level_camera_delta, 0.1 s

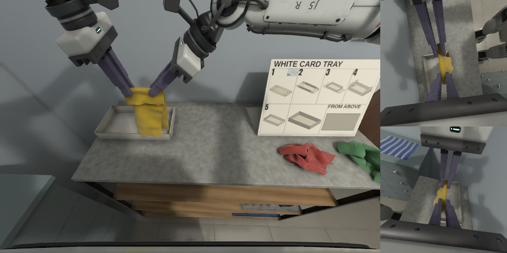R -106 218 341, -69 72 10, 2 -12 99, 12. L -185 221 342, 16 98 13, -2 14 -99, 13. Base. Head 0 49. Camera 1353, 0 75 66, 100 0 0

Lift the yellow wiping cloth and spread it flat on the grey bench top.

R467500510501500500494 L466500510501500500494 B500500500 E501500
